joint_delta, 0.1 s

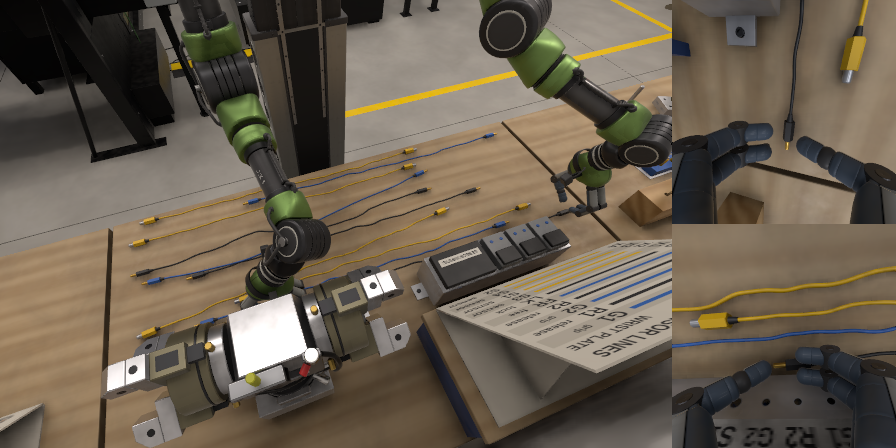R joints -7 6 73 -43 -84 -75, 495 -254 16, 5 -6 -100, 1 100 -6, 23, tips 0 -21 129, 12 19 131, -12 19 131. L joints 33 28 46 -15 -97 -33, 510 510 35, 22 -1 -98, -98 2 -22, 22, tips 0 21 130, 12 -19 131, -12 -19 131. Torso joints 818. Base. Camera 757 -206 691, -52 18 -84, 35 94 -1

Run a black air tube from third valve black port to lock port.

R501507475497515513501t500500500i500500500m500500500 L500498503500499499501t500499500i500499501m500499501 B500500500
